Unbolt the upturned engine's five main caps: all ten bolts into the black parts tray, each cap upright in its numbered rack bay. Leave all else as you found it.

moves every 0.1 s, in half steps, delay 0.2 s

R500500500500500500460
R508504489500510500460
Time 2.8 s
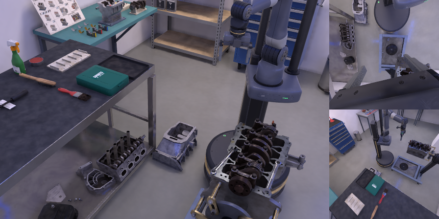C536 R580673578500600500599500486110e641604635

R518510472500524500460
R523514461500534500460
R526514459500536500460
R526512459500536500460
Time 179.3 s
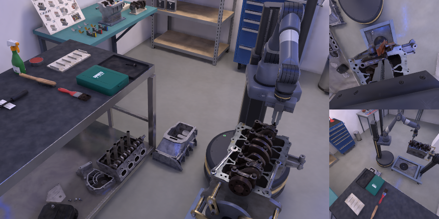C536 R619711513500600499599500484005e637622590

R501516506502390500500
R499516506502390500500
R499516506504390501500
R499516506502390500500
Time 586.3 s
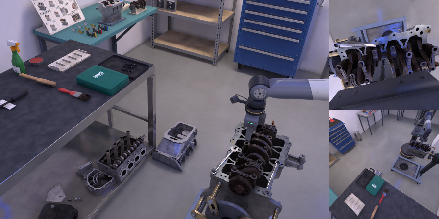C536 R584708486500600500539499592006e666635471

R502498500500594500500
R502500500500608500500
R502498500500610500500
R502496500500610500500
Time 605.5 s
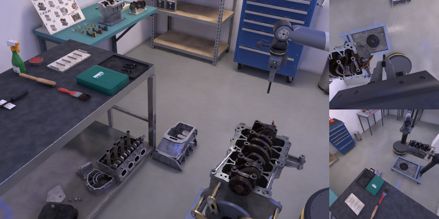C536 R623686563500600500540500592013e706634546

B499475499
B500486499
B501494500
B506493500
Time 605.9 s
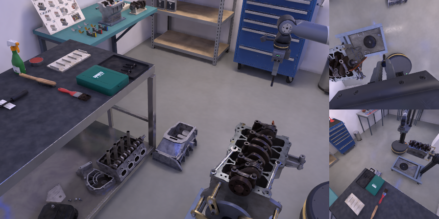C536 R629686574500600500540500592013e711634556

B515486500
B524477500
B531470500
B537464500
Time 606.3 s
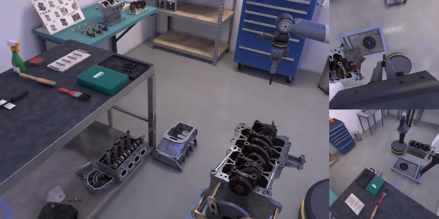C536 R626686581500600501540499592013e709634564

B542460500
B546456501
B546455500
B546455500
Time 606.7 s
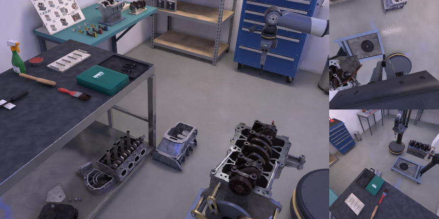C536 R617686608500600500540500592013e701634587

B544458500
B539462500
B534467500
B527474500
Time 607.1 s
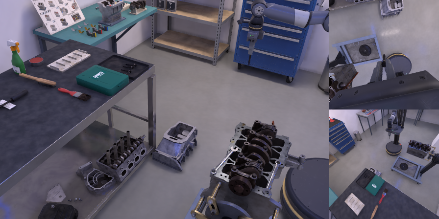C536 R610686630500600500540500592013e693633612

B519482500
B510490500
B504497500
B507500500
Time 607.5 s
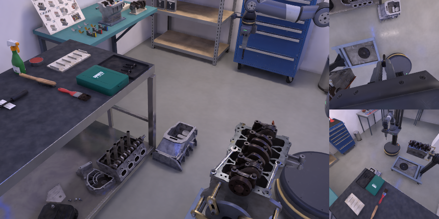C536 R607686641501600500540500592013e689633624

B514500500
B522500500
B529500500
B537500500
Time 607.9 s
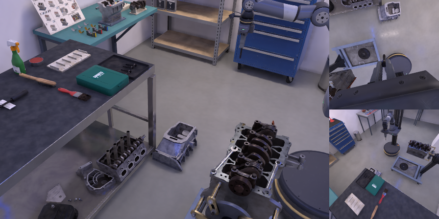C536 R602686644500600500540500592013e684634626

B543500500
B548500500
B554500500
B559500500
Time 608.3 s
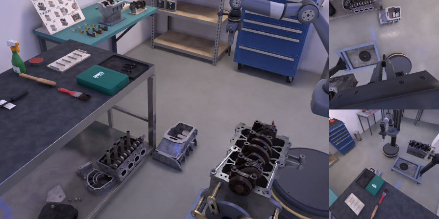C536 R586686652500600500540500592013e668634635

B564500500
B567500500
B570500500
B571500500
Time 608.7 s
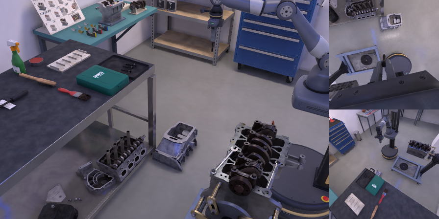C536 R562686665500600500540500592013e644634647

B572500500
B573500500
B572500500
B570500499
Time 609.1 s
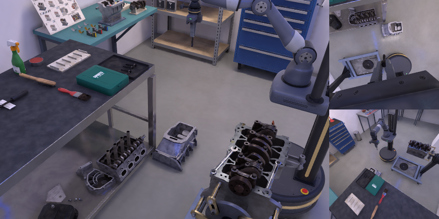C536 R534686679500600500540500592013e617634662

B568500499
B565500500
B561500500
B557500500
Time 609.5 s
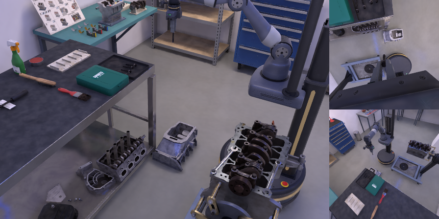C536 R508686693501600500540500592013e591634675

B551500500
B545500500
B538500500
B531500500
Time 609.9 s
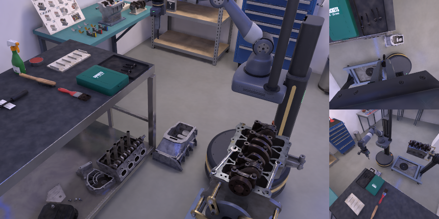C536 R488686704501600500540500592013e571633686

B524500500
B517500500
B510500500
hold
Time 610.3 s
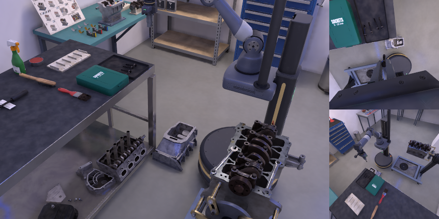C536 R478686709501600500540500592013e561633691

hold
hold
hold
R485512510501502506500
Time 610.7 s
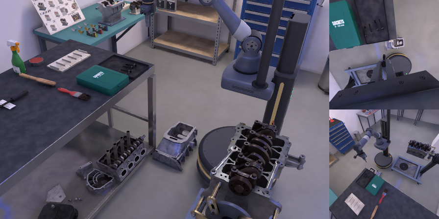C536 R478686709500600500540500592013e560633692

R467524520504502517500
R445542533505504525500
R430550543508504533500
R423558548509506536500
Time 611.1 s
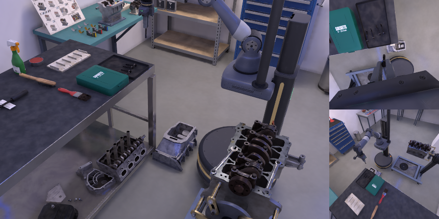C536 R471691713490600502542502591013e559635693

R425556549509506538500
R429554549509504538500
R433554550509504536500
R437554550509506536500
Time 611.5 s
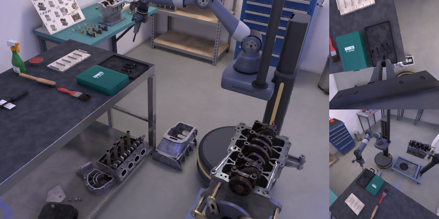C536 R454704723465593509544507590013e556640696

R439556550509506538500
R445556551511506538500
R449562552511506536500
R454570546510504534500
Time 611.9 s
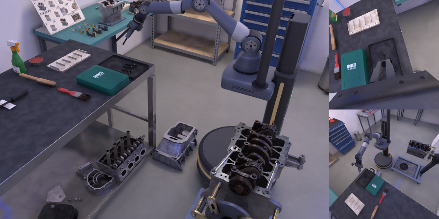C536 R440717734444581517545513588013e552647700

R458580541510504532500
R468588532509504525500
R479586523506502517500
R490572515503500510500
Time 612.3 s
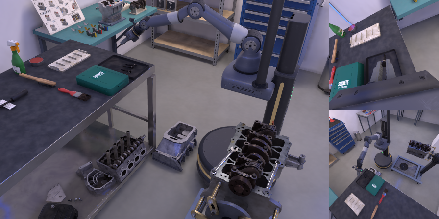C536 R430737743428565524545517588013e546660704

R497554508501500506500
R502542502
R504538501
R502528500
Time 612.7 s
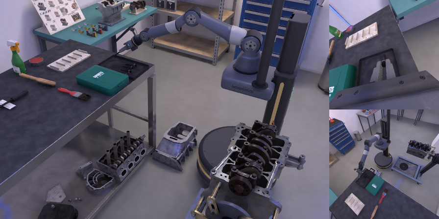C536 R429748744425562525544517588013e543670706

R502520500
R502508500
hold
hold
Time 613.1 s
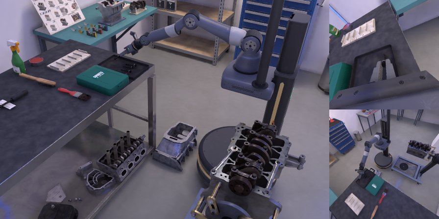C536 R429753744425562525544517588013e543674706

R502498500500500500514
R502498500500500500511
hold
hold
hold
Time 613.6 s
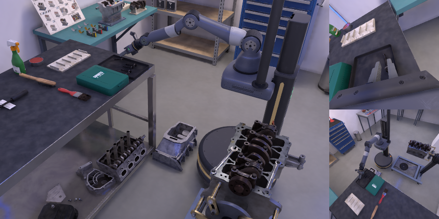C536 R429753744425562525544517588024e543674706

hold
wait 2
R502476500498502500500
R502448498494504501500
R507418493482514502500
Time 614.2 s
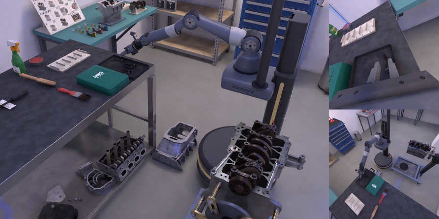C536 R429751744426562525545518588024e543673706

R514400486467526504495
R524400475451540504500
R531416468439550504500
R533432464433558505500
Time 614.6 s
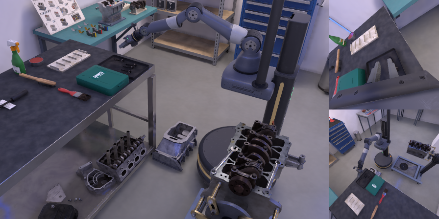C536 R432732741429566524559538571019e547658703

R535444464431564505500
R539456463433566501500
R539462465436566500500
R539470467439568500500
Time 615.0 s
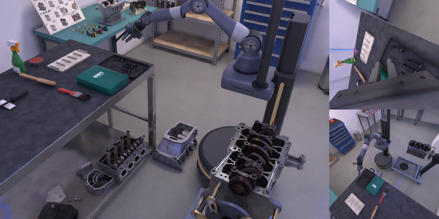C536 R439720733437575519577562513019e553646699

R539474467439572500500
R543474467442574498500
R545474468444576497500
R545476468448576497500
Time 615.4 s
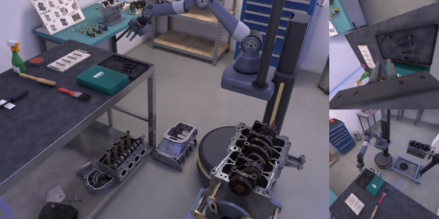C536 R447714726446583515566553446019e557639696

R547480468450578495500
R549482468452580494500
R549482468454580494500
R549484468459582492500
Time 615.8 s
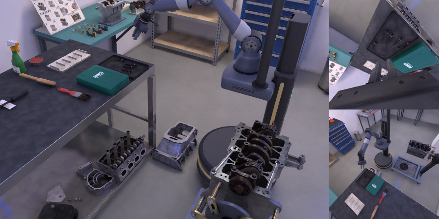C536 R457710719457589511522523405019e561633693

R549484468461584491500
R549484468463584491500
R551484468465586491500
R551486468469586490500
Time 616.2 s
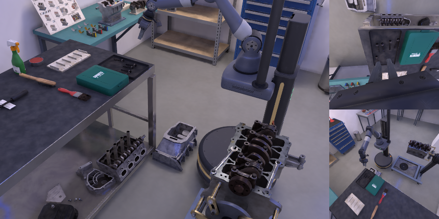C536 R467706712468594507461494408019e566628691

R549486468473586488500
R550486470476588487500
R552484473478590487500
R554482475482590485500
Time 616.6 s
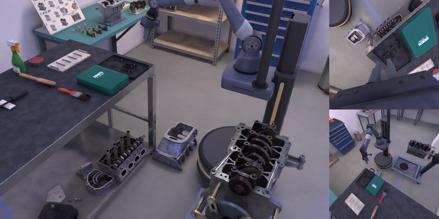C536 R479703704481598504409484461019e570624688

R554482475484592486500
R554482477488592486500
R553484479490586485500
R543486481494572487500
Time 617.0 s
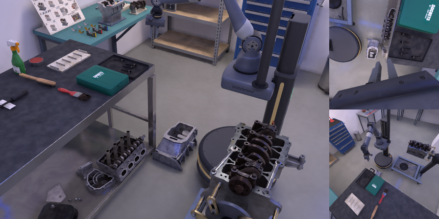C536 R490700699494600502404494528019e574620686

R530490486497552490500
R517494492499528494500
hold
hold
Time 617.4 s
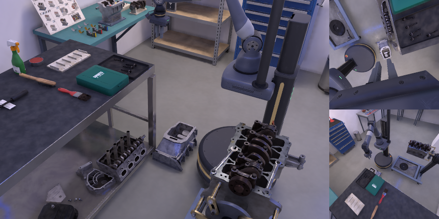C536 R495698696500600501418500557019e576619685

hold
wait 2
B496500500
B490500500
B482500500
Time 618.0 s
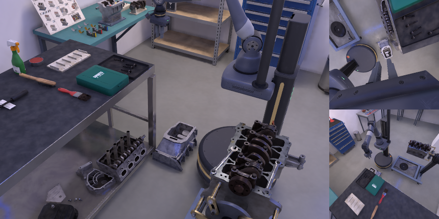C536 R495698696501600500418500557019e577619684

B474500500
B467499501
R504498501 B460499501
B454500500
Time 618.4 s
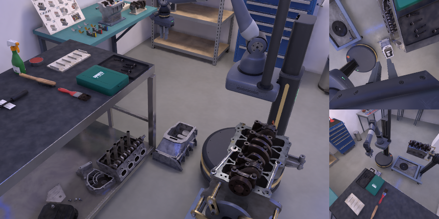C536 R507698690501600500418500557019e586619680

B449500500
B443499501
B439499501
B434499501
